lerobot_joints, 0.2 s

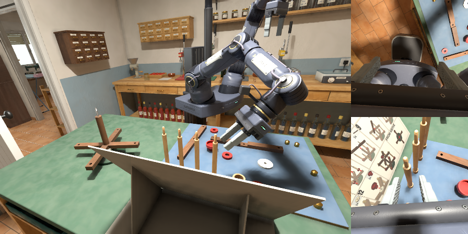R joints -6 64 -58 53 -13 81 -74, 513 -510 168, -44 -56 -70, -79 62 0, 36. L joints -46 27 2 59 -15 109 45, 378 -8 469, 0 0 -100, 0 -100 0, 110. Torso joints 592. Base. Camera 766 -880 459, -74 53 -42, 61 79 -7
{"right_j1.pos": -6.2, "right_j2.pos": 63.7, "right_j3.pos": -58.0, "right_j4.pos": 53.3, "right_j5.pos": -12.5, "right_j6.pos": 80.6, "right_j7.pos": -73.7, "right_grip.pos": 33, "left_j1.pos": -46.0, "left_j2.pos": 26.7, "left_j3.pos": 2.0, "left_j4.pos": 59.4, "left_j5.pos": -15.0, "left_j6.pos": 108.5, "left_j7.pos": 45.0, "left_grip.pos": 100, "t1.pos": 591.8, "forward.pos": 0.0, "left.pos": 0.0, "turn_left.pos": 0.0}

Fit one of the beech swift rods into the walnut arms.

{"right_j1.pos": -5.4, "right_j2.pos": 63.5, "right_j3.pos": -58.0, "right_j4.pos": 53.9, "right_j5.pos": -12.7, "right_j6.pos": 79.4, "right_j7.pos": -74.0, "right_grip.pos": 33, "left_j1.pos": -46.0, "left_j2.pos": 26.8, "left_j3.pos": 2.0, "left_j4.pos": 59.3, "left_j5.pos": -15.0, "left_j6.pos": 108.5, "left_j7.pos": 45.0, "left_grip.pos": 100, "t1.pos": 591.8, "forward.pos": 0.0, "left.pos": 0.0, "turn_left.pos": 0.0}
